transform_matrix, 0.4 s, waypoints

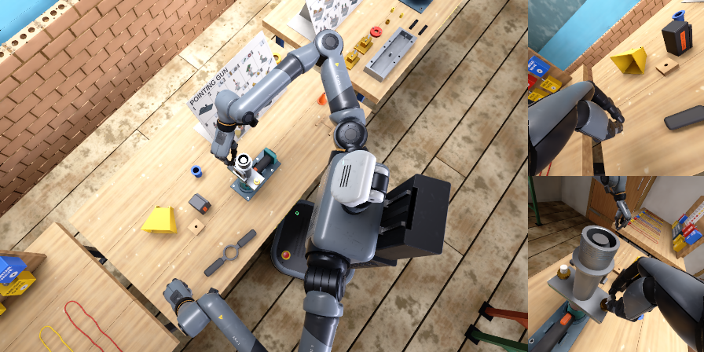R 453 -98 213, -20 2 -98, 28 96 -4, 0, tips 17 35 123, 25 58 125, 6 45 64, -14 42 56. L 477 372 124, -1 1 -100, -94 34 1, 0, tips 15 -41 123, 24 -51 124, 6 -44 69, -13 -41 61. Base. Camera 229 252 1302, 8 -28 -96, -96 -28 0
right matrix: -0.940 0.279 -0.197 0.453 0.280 0.960 0.020 -0.098 0.194 -0.037 -0.980 0.213; gripper: 0.000; thumb: 0.017 0.035 0.123; index: 0.025 0.058 0.125; middle: 0.006 0.045 0.064; ring: -0.014 0.042 0.056
left matrix: -0.343 -0.939 -0.006 0.477 -0.940 0.343 0.005 0.372 -0.003 0.008 -1.000 0.124; gripper: 0.000; thumb: 0.015 -0.041 0.123; index: 0.024 -0.051 0.124; middle: 0.006 -0.044 0.069; ring: -0.013 -0.041 0.061
base: 0.000 0.000 0.000

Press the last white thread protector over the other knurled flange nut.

right matrix: -0.942 0.279 -0.189 0.453 0.280 0.960 0.022 -0.099 0.187 -0.032 -0.982 0.206; thumb: 0.019 0.044 0.120; index: 0.024 0.050 0.122; ring: -0.013 0.043 0.056
left matrix: -0.343 -0.939 -0.006 0.477 -0.939 0.343 0.005 0.372 -0.003 0.008 -1.000 0.124; thumb: 0.016 -0.043 0.122; index: 0.024 -0.049 0.124
